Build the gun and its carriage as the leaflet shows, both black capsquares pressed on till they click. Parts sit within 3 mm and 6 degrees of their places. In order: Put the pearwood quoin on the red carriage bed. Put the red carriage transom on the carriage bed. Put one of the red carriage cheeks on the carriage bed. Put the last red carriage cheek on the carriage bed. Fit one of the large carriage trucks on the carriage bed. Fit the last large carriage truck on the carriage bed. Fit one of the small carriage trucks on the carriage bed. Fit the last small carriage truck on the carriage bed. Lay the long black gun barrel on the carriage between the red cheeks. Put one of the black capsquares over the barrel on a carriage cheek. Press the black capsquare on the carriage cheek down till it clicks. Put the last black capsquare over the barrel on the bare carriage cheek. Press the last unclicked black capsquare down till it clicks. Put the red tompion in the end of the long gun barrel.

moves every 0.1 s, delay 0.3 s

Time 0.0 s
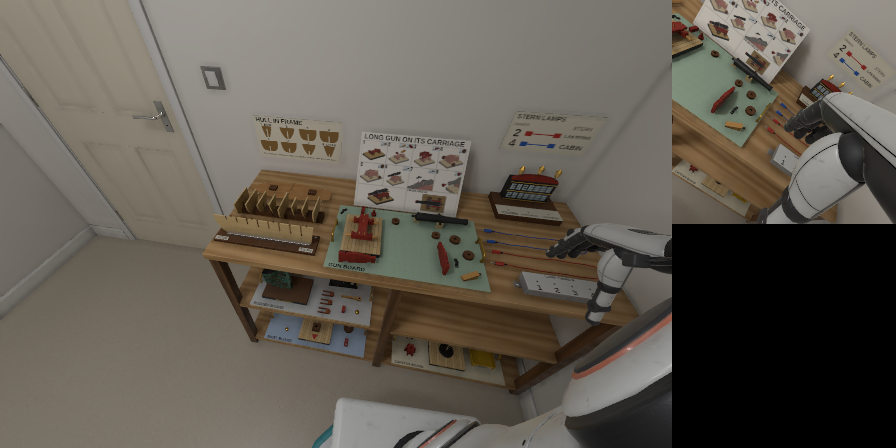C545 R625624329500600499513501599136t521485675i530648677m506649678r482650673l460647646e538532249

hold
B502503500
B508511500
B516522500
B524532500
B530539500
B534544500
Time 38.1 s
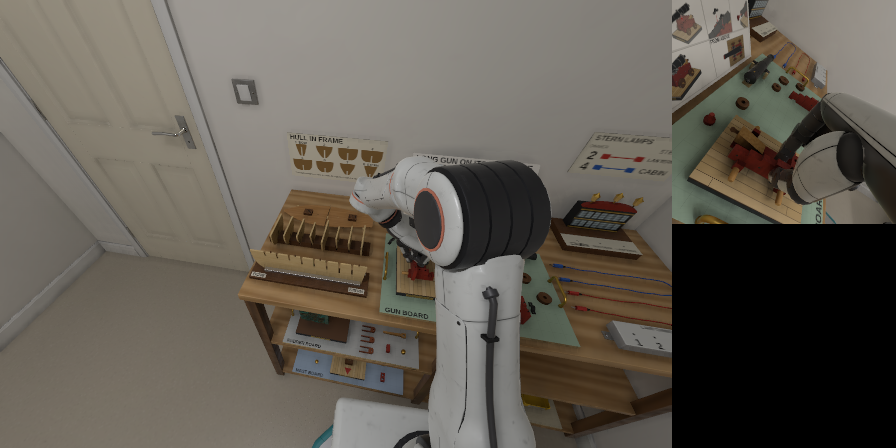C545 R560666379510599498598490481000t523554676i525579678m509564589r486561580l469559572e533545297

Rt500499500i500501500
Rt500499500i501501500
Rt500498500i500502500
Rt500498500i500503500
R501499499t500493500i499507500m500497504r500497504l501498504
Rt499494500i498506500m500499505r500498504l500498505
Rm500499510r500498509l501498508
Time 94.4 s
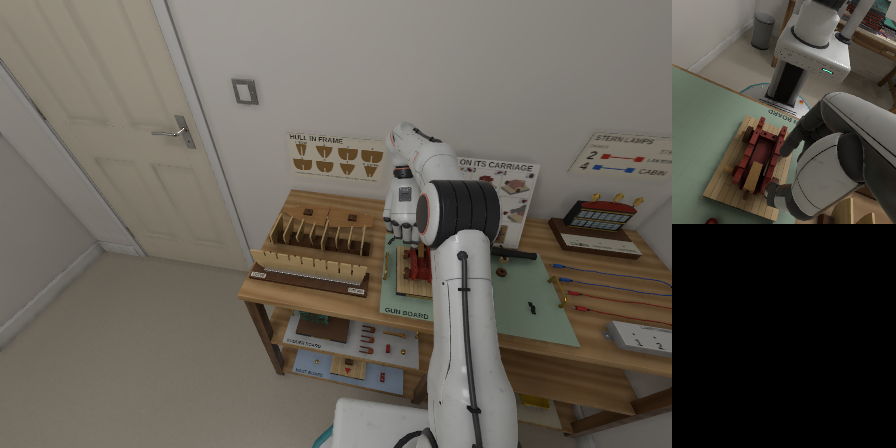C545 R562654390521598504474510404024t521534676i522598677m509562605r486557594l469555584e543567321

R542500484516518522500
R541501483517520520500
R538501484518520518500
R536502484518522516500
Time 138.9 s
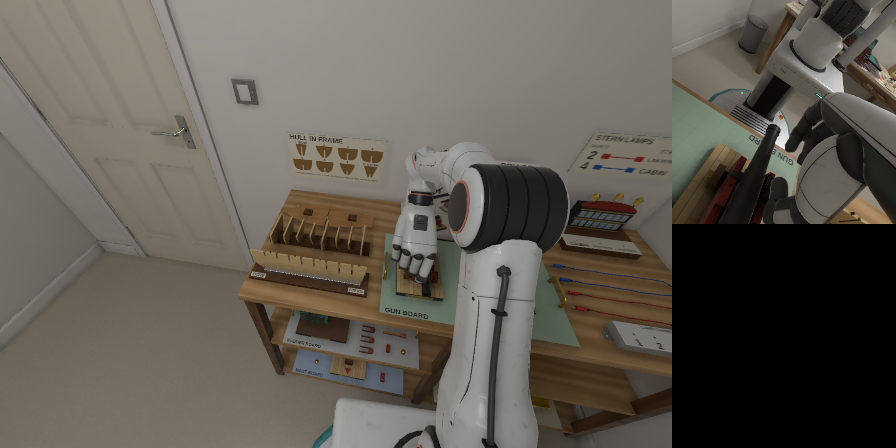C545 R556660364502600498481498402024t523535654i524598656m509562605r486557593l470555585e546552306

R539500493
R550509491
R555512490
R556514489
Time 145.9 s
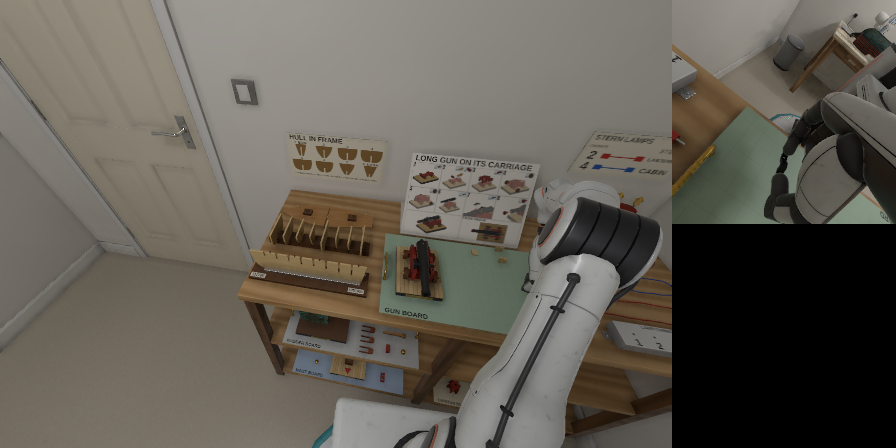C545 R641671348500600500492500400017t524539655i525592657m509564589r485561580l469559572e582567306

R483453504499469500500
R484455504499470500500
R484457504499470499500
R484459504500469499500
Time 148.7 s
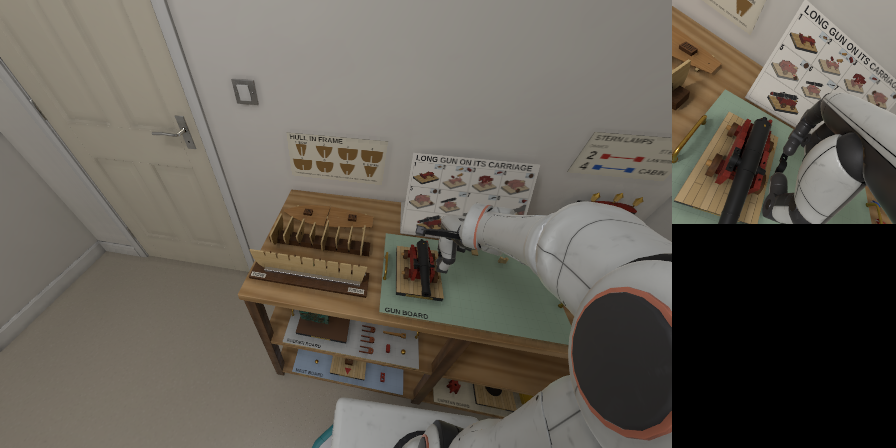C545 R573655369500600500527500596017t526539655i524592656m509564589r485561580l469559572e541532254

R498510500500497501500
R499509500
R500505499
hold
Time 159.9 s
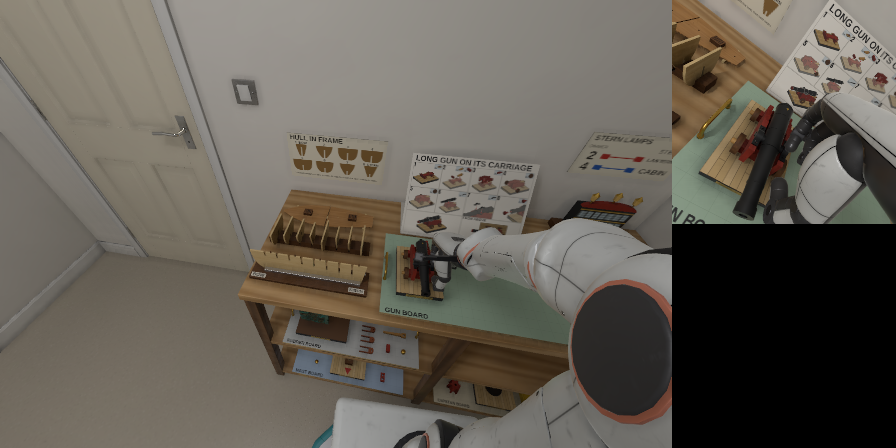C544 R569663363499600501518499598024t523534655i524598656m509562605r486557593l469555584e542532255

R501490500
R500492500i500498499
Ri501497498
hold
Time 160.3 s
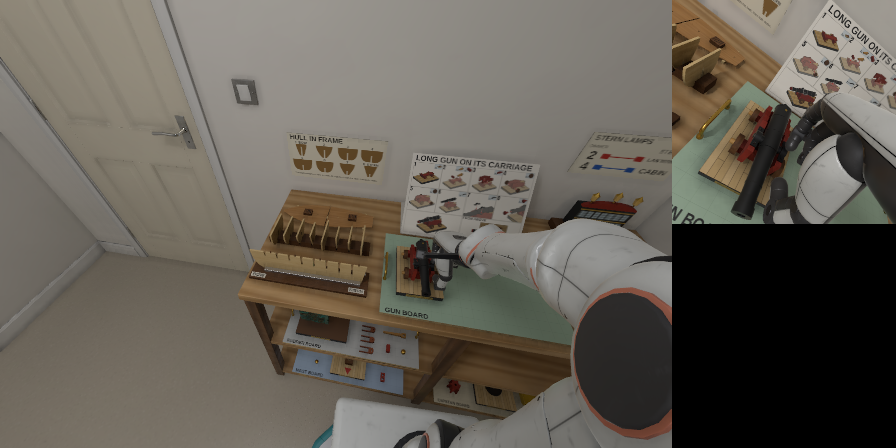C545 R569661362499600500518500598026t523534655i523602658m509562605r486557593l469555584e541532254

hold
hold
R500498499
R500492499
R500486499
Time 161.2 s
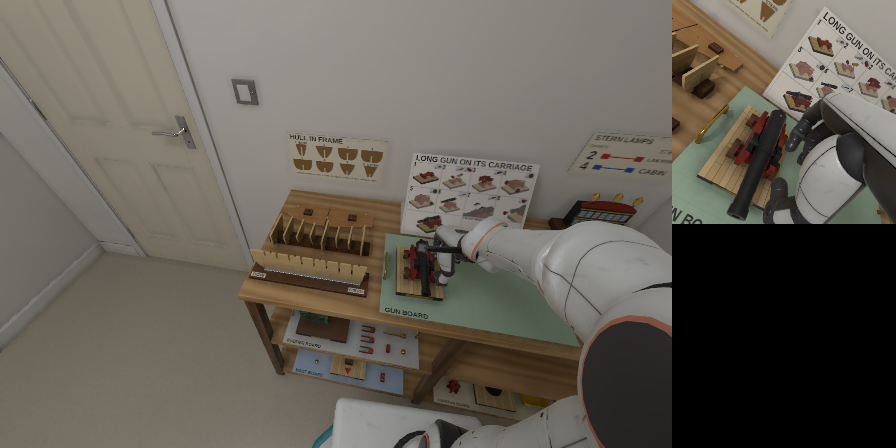C545 R569656362499600500518500598024t523534655i524599656m509562605r486557593l469555584e540532250

hold
hold
hold
hold
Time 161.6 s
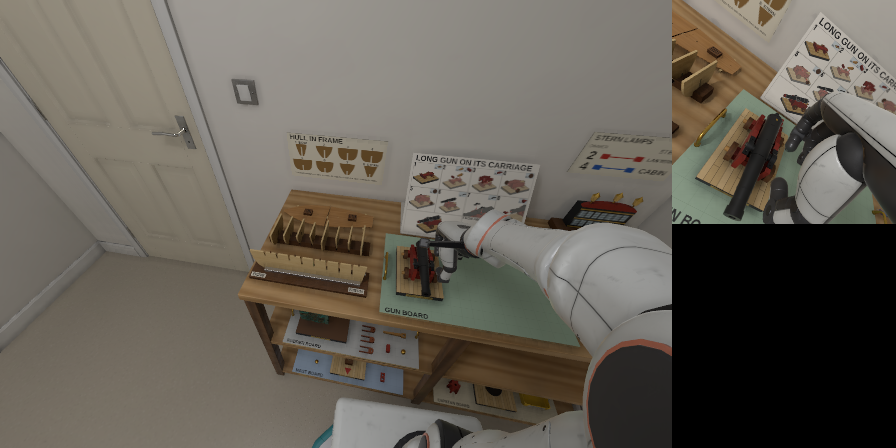C545 R569653362499600500518500598024t523534655i524599656m509562605r486557593l469555584e539532247

Rt501497505i499505508
Rt501484516i497520518
Rt501467521i497537519
Rt499462514i499535510
Rt498469502i501524500
Rt497484498i501510498
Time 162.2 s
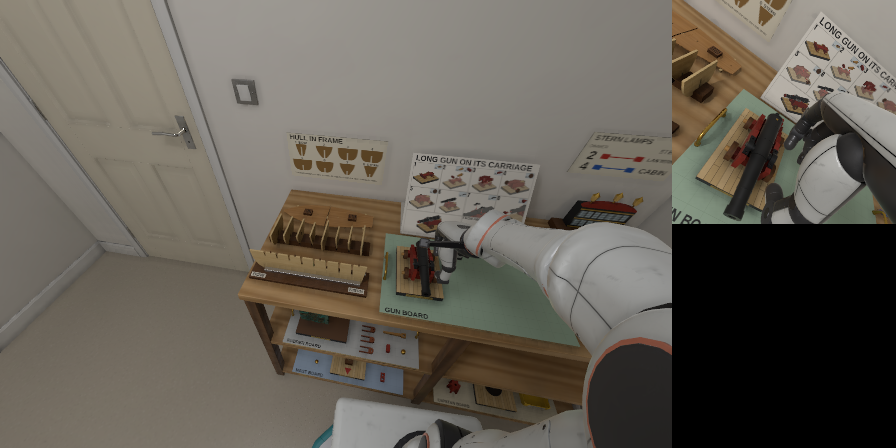C545 R569653362499600500518500598044t524523668i521615672m509562605r486557593l469555584e539532248

hold
hold
Rt500499500
hold
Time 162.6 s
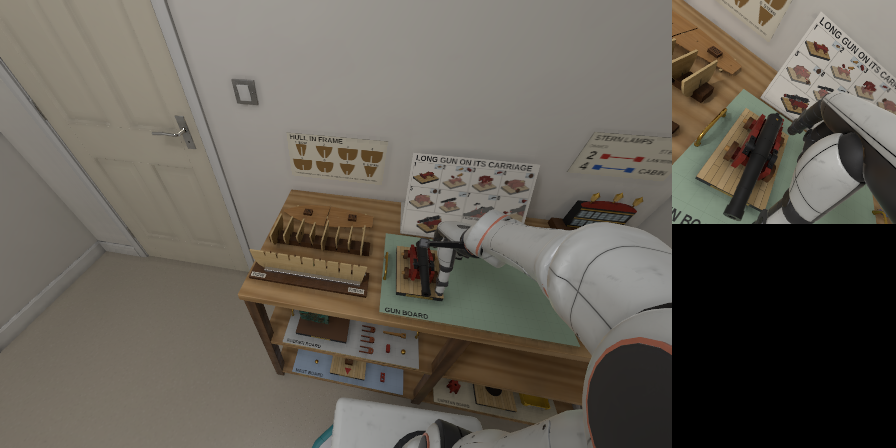C545 R569653362499600500518500598098t522486675i521648676m509562605r486557593l469555584e539532248

hold
R500498499t500501500i500496501
R500490497t500506502i500488502
R500479494t500511501i500484501
R501471494t500515501i500487500
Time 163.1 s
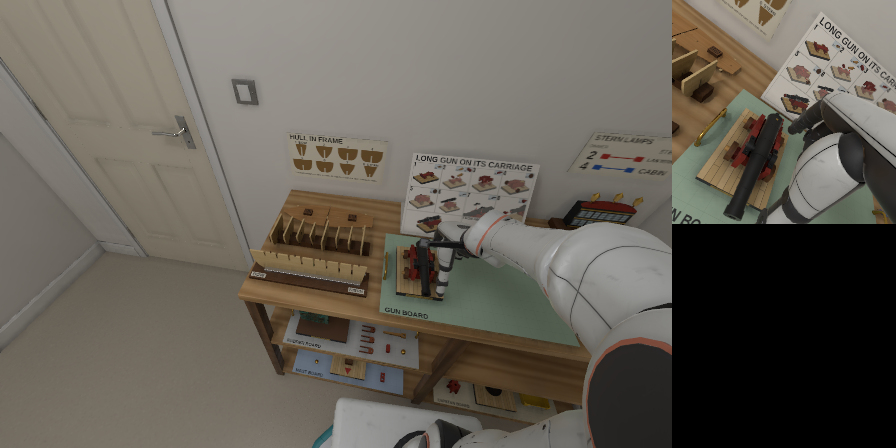C545 R569653362499600500518500598099t521484675i521648676m509562605r486557593l469555584e539532248

R501468497500502500500t500511500i500489500
R501461503500506500500t500510500i500488500
R501454508499509500500t500511500i500487500
R501447515499513500500t500511500i500488500
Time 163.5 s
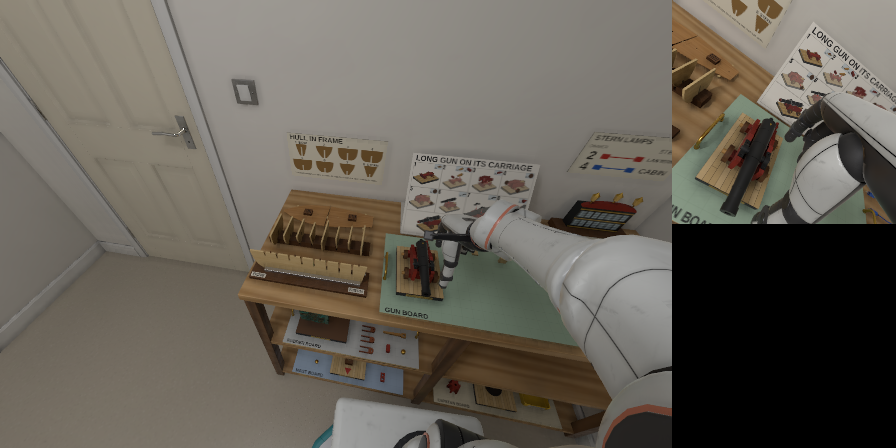C545 R570643361499600501519500598075t522499677i521629678m509562605r486557593l469555584e537532241

R502446519499515500500t500510500i500488500
R503445524499517500500t500510500i500488500
R503448529499519500500t500510500i500488500
R504464541499520499500t500510500i500488500
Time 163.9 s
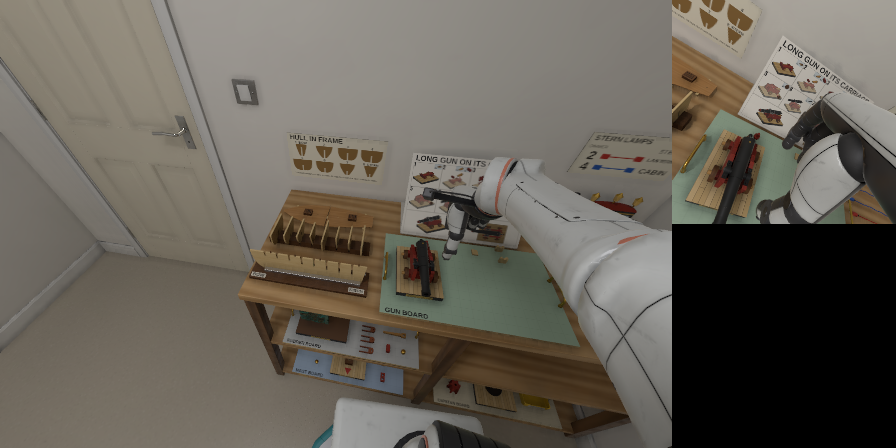C545 R570623365499600501534500594054t522512677i521613678m509562605r486557593l469555584e535533235

R505482552499521499500t500510500i500488500
R504511552499522500500t500511500i500493500
R504534543500522500500t500512500i500494500
R503550529501521499500t500512500
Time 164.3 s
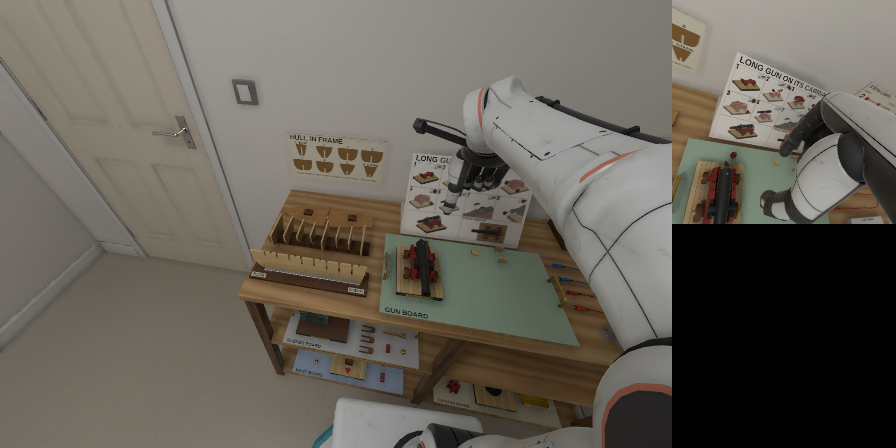C544 R572604380499600500560500580033t521525677i522597678m509561605r486557593l469555584e539532245

R502558519501521499500t500501499
R502560515500521499500t500504499i501494499m500500498r500500499l501500499
R502561515500520499500t500504500i500499500m500501500r500500501l501500501
R501562515500519499500t500504500m500500501r500500501
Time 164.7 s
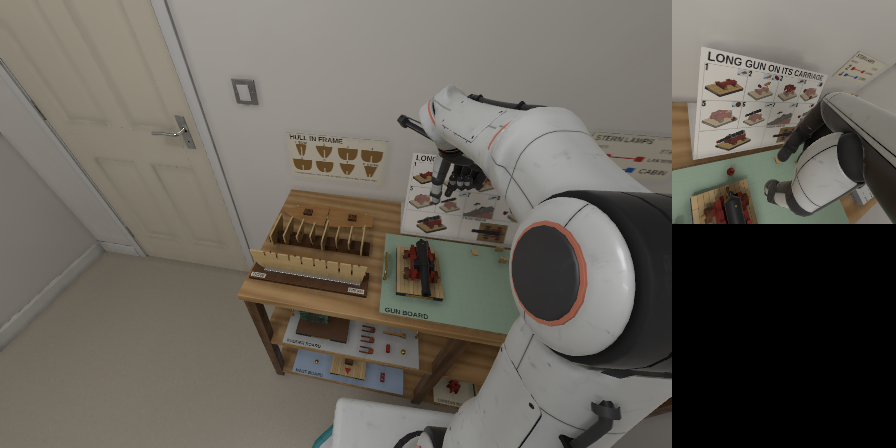C545 R574620396499600499583501556015t522539677i522590678m509561605r486557593l469555584e542534270

R502559514501517499500t499500500l500500501
R504557512501515499500t499502500
R507554510500513500500t500502500
R509544508500508500500
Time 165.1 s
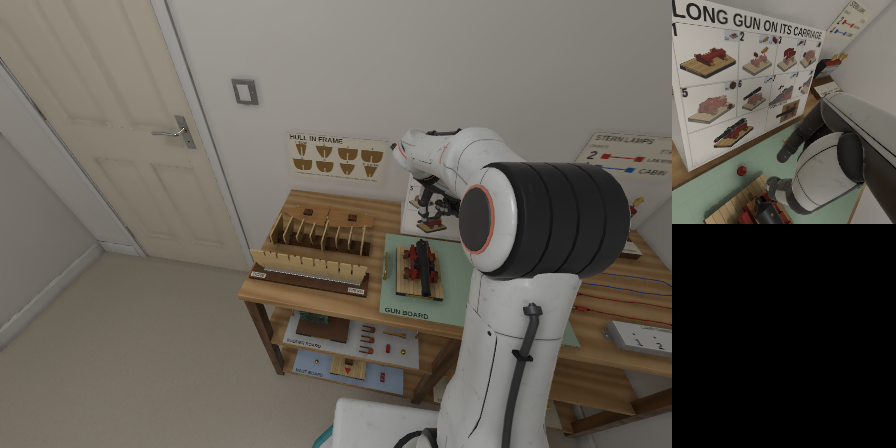C545 R574647403500600499596500529011t522542676i522588678m509562605r486557594l470555585e541541290

R510530504
R506513501501501500500
R502503499
hold
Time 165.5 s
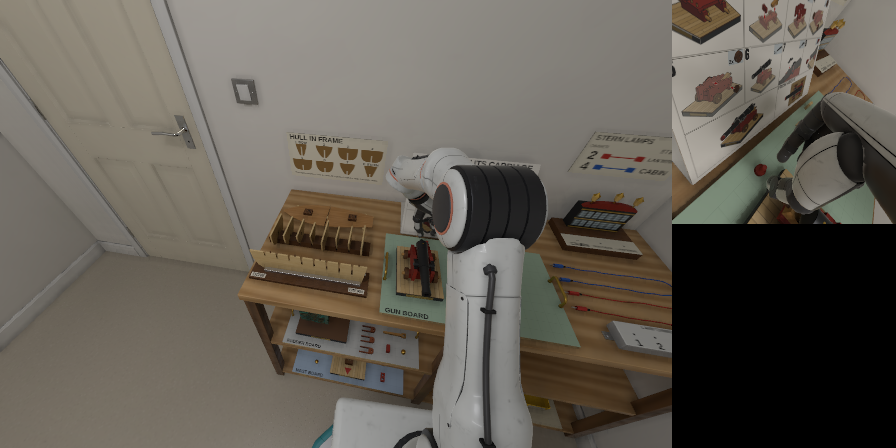C545 R578668407500600498599500513010t521544676i522589678m509561606r486557594l470555585e542552307

hold
R504508502
R506518505
R505521504
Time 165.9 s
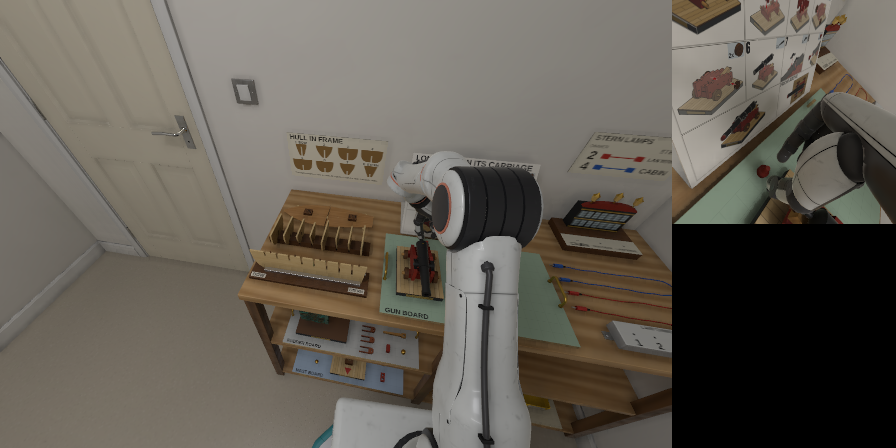C545 R579670407500600499599500512010t521544676i522589678m509561606r486557594l470555585e542554309

R502516501
R501509499
hold
hold
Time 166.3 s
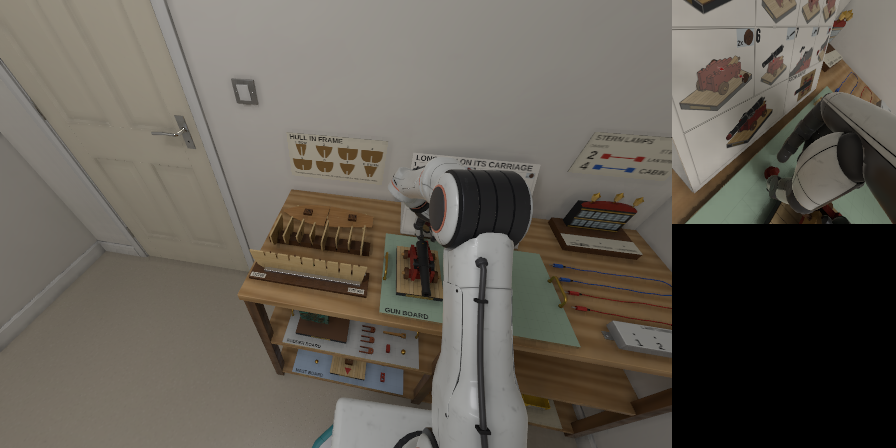C545 R580678409500600499599500512010t521544676i522589678m509561606r486557594l470555585e543557312

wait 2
Rt500504500i500495500
hold
Rt500504500i501494500
Rt500504500i501494500
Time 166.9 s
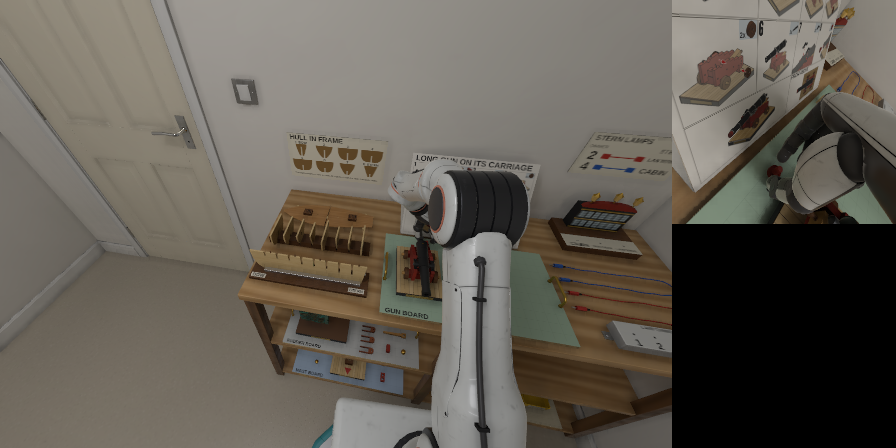C545 R580679409500600499599500512010t521544676i522589678m509561606r486557594l470555585e543558313

Ri501494500
Rt500504500i501494500
Rt500501500i500497500
R500499499t500503499i500496498m500500499r500500499l500500499
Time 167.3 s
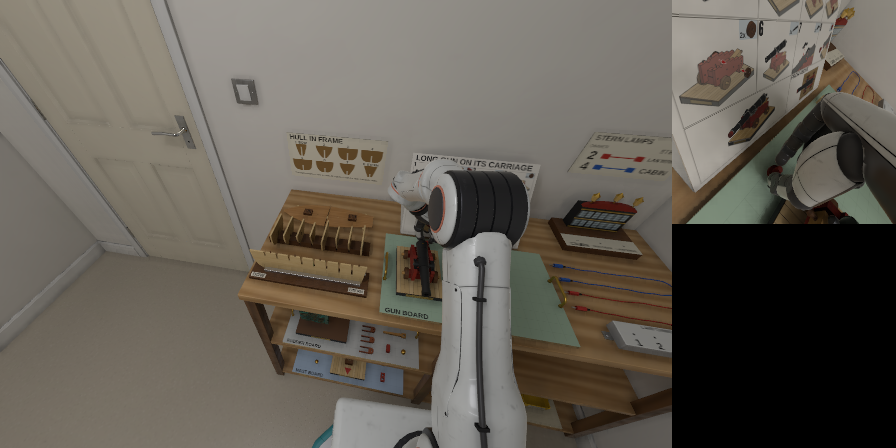C545 R580679409500600499599500512001t522549676i523582679m509561606r486557594l470555585e543558313

Rt501507498i501492497m500500496r500500496l500501497
Rt501510497i502490496m500499495l501501496
Rm500500495r500500496l501501496
Rt501510497m500500495r500500496l501501496
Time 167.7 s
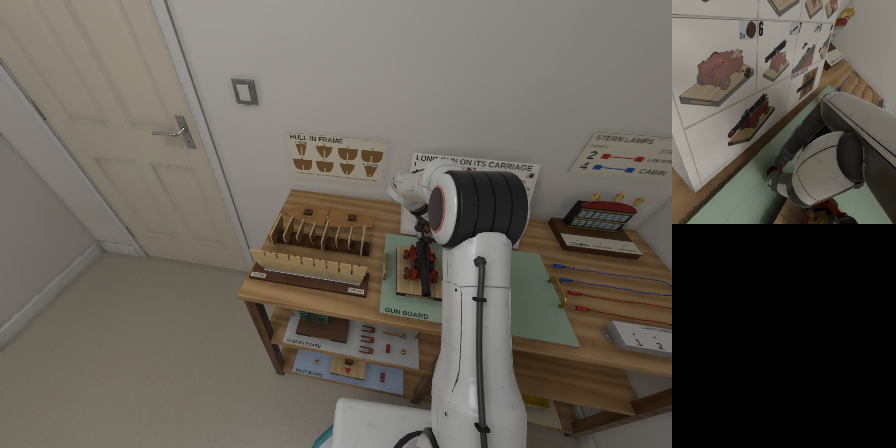C545 R580679409500600499599500512000t521550677i523578679m509561605r486557594l470555585e543558313

Rm500500496r500500496
Rm500500496r500501496l500501497
R500495499i501490497m500500496r500501496l500501497
R500487499m500500496r499501496l500501497
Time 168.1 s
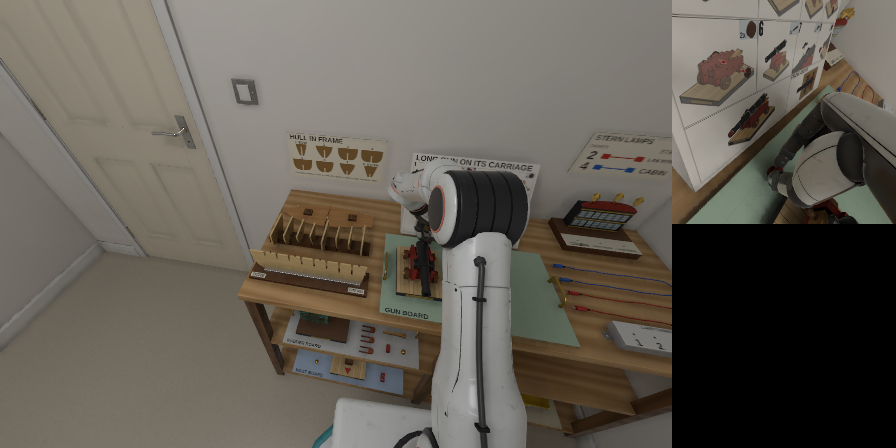C545 R580679409500600499599500512000t521551676i524577678m509561599r486557588l470557579e543558313

R500482499m500500496r499501496l500501497
R500481499500499500500
R500486499m500501497r500502498l500501498
R501493499
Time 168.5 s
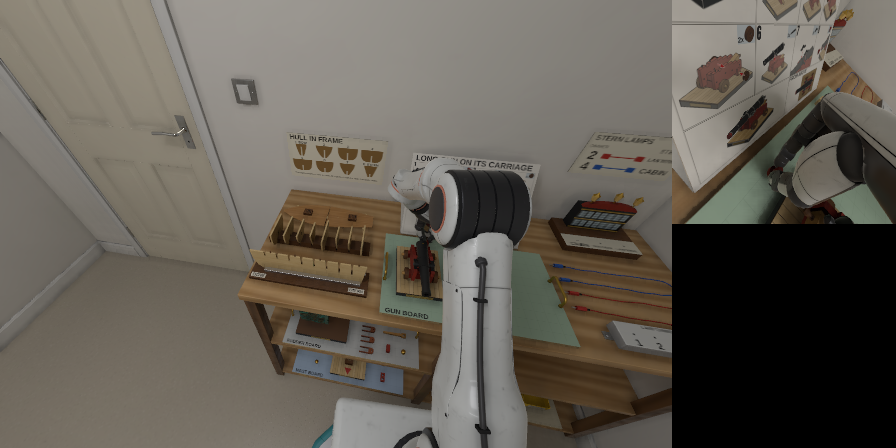C545 R580677409500600499599500512000t521551676i523577678m509562593r486558583l470558575e543557312

Rm500502498r500502499
hold
hold
R509496497500503500500
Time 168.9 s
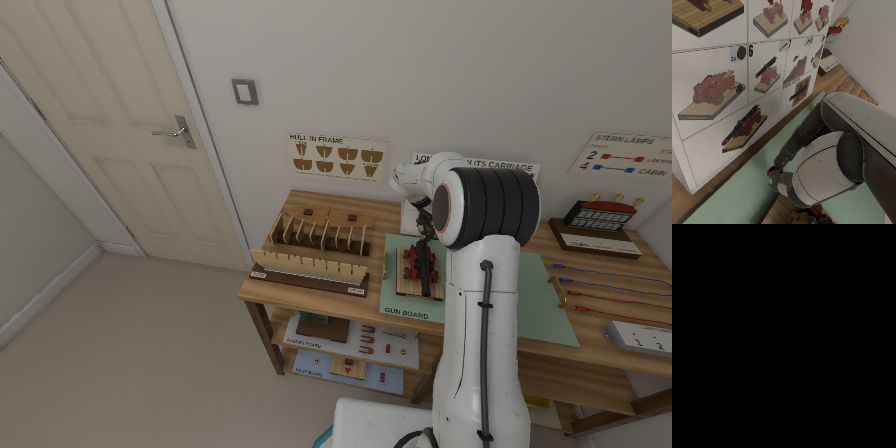C545 R580671409500600499599500513000t521551676i523577678m509563590r486560580l469560573e543555310

R521493495500506500500
R535496492501511500500
R546500490501516500500
R553503489501520500500
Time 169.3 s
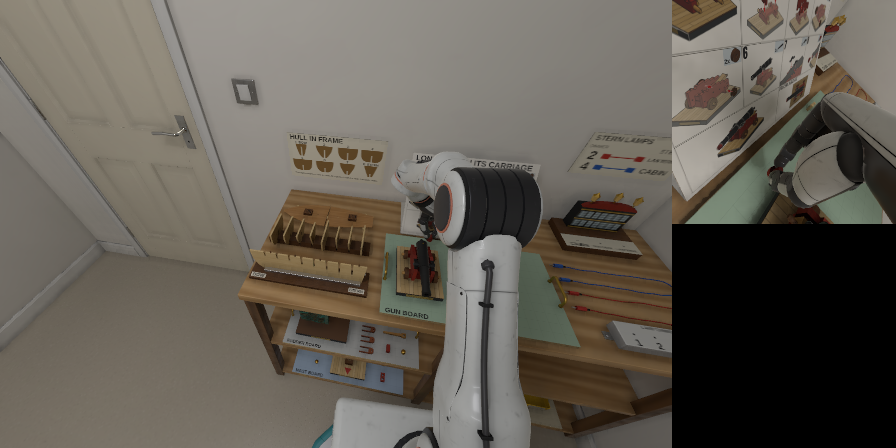C545 R583670408500600499600500510000t521551676i523577678m509564589r486560580l469560572e544555310

R554502489501521499500
R552503488500520499500
R547503489500518499500
R536507492501513499500
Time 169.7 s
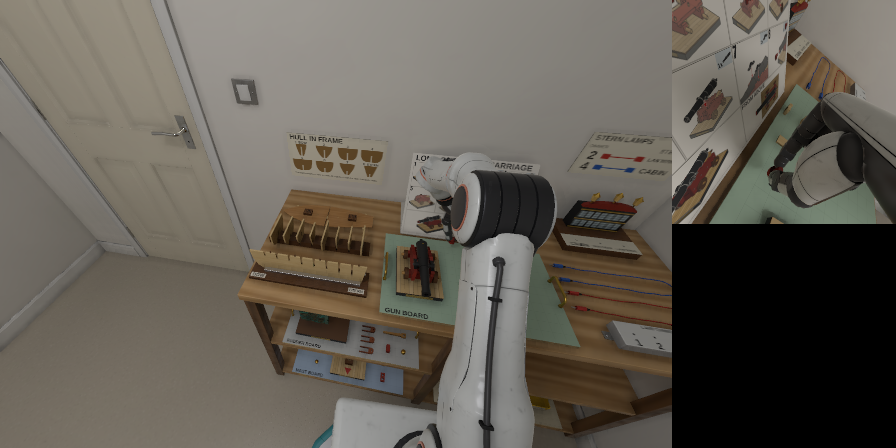C545 R604671404500600500599500484000t521551676i523577678m509564589r486560580l469560572e551558312

R522511495500507499500
R508508498
R501502499500500499500
hold
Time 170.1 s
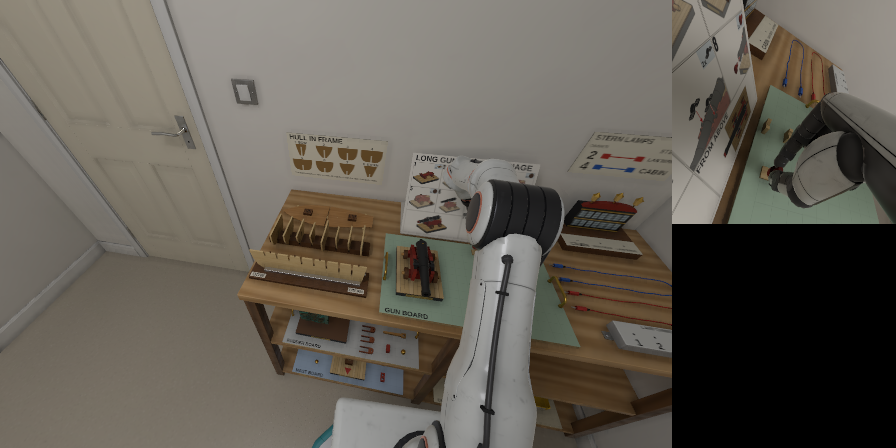C545 R621673400500600501592500462000t521551676i523577678m509564589r486560580l469560572e560566317

hold
R500502500
R499506500
R499507499
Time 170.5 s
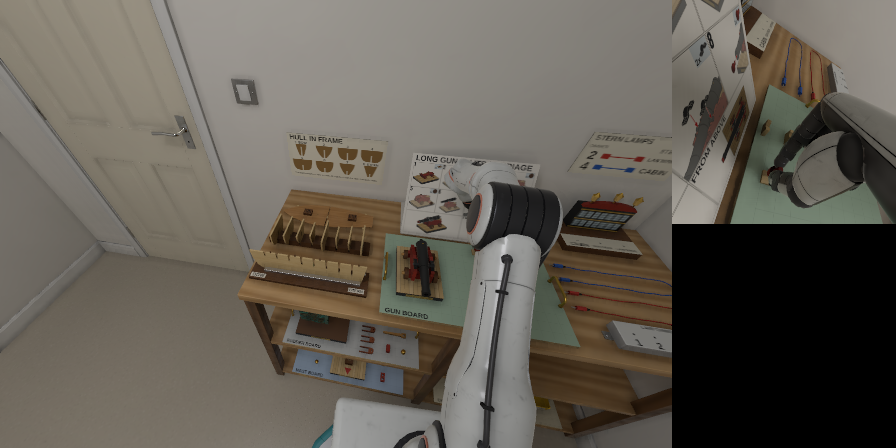C545 R623675400501600501592499461000t521551676i523577678m509564589r486560580l469560572e561567318

R499505499
hold
hold
hold
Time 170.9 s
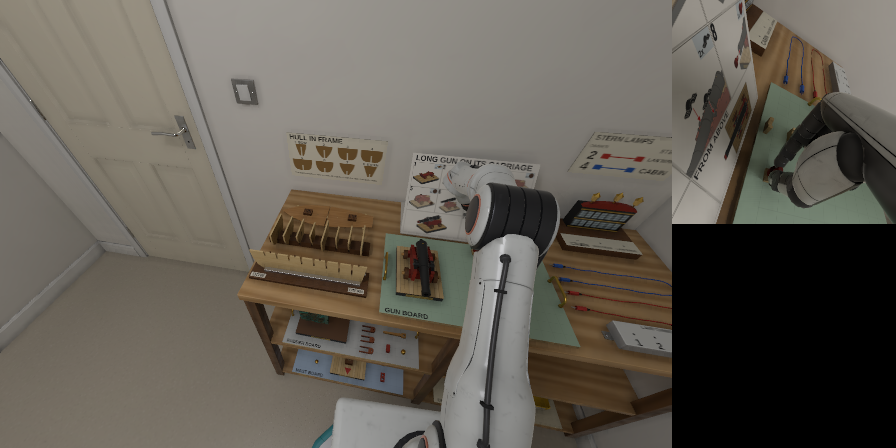C545 R622678400501600501592499461000t521551676i523577678m509564589r486560580l469560572e561568318

hold
Rt502507498i501493498
Rt500502499i500498499
Rt500499500i500501500
Rt500499500i500501500
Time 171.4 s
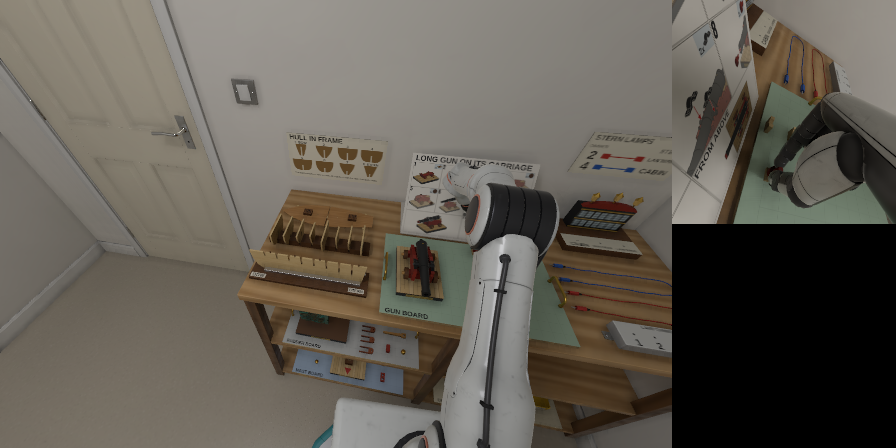C545 R622678400501600501592499461000t521551676i523577678m509564589r486560580l469560572e561568319

Rt500499500i500502500
Rt500498500i500502500
Rt500494500i499507500m500499502r500499502l500499502
Rt500489500i498513499m500500503r500498506l500500504
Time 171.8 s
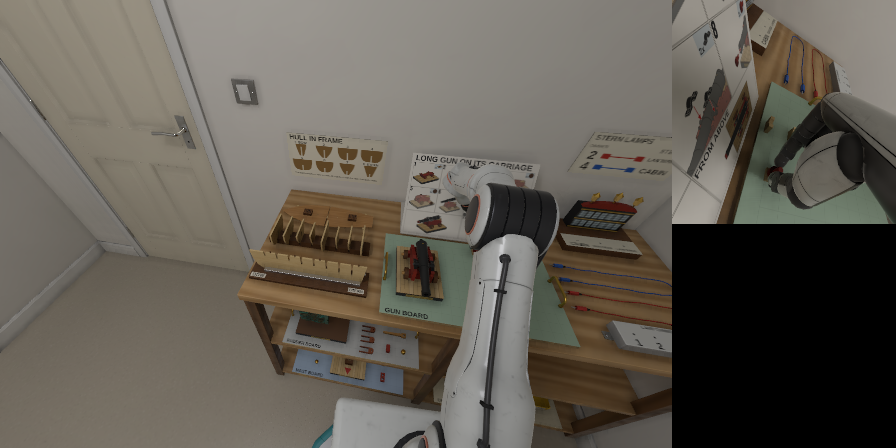C545 R622678400501600501592499461001t521549676i523579679m509564589r486560580l469560572e561568319

Ri498512499m500498509r500499505l500498505
Rt500496500i499508500m500499506r500498509l501497508
Rm499499509
Rm499500508r500499506l501498504
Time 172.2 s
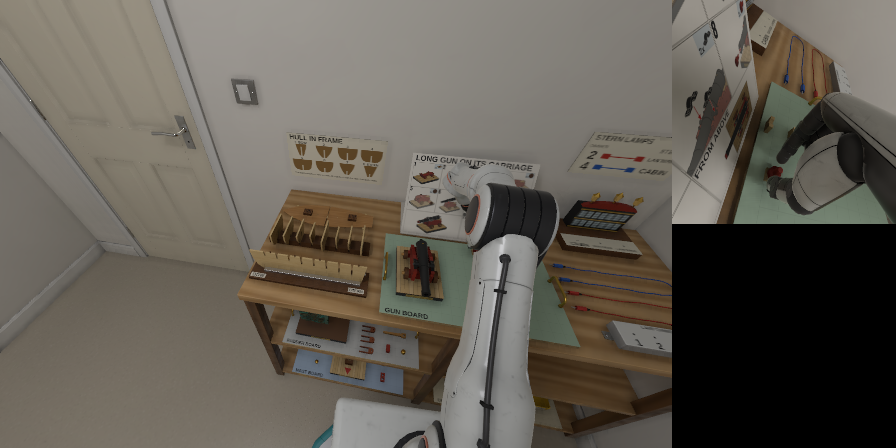C545 R622678400501600501592499461014t521541676i522589678m509564592r486559584l469559576e561568319

R500497499l501500502
R500489499i500499500l501500502
R499480498501501500500m500500502
R497478498505507497500r500500501
